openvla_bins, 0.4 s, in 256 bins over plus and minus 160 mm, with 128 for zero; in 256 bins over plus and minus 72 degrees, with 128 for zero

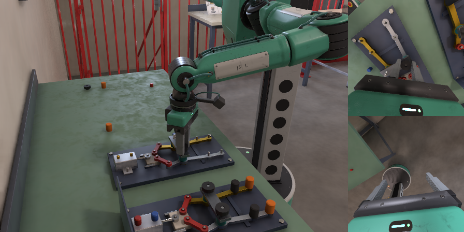R -86 -576 1632, 1 88 47, 3 -47 88, 110. L 25 83 850, 1 88 47, -38 44 -81, 29. Base. Camera 1397, 0 -88 -47

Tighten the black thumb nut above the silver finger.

128 128 128 128 128 128 255 128 127 128 129 208 170 0 128 128 128
